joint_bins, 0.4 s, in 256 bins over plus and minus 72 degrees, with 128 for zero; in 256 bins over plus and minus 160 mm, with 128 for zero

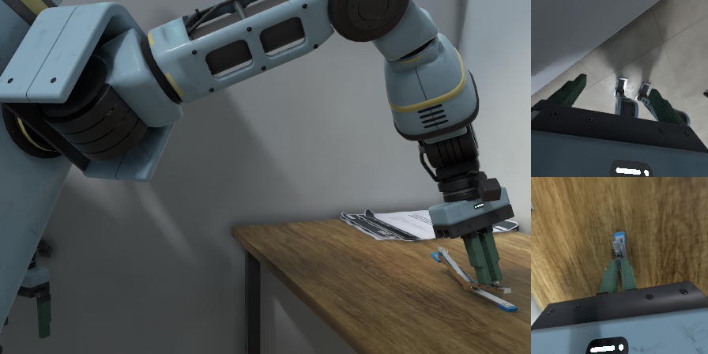R joints -4 127 -9 86 -70 46 139, 458 -659 788, 0 -31 -95, -72 66 -22, 8. L joints 35 32 -38 127 27 -106 50, 317 190 595, 0 0 -100, 0 -100 0, 110. Torso joints 304. Camera -429 -737 1055, 88 45 -14, 46 -89 0

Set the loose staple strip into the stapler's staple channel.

128 128 127 129 127 127 129 14 128 128 128 128 128 128 128 255 128
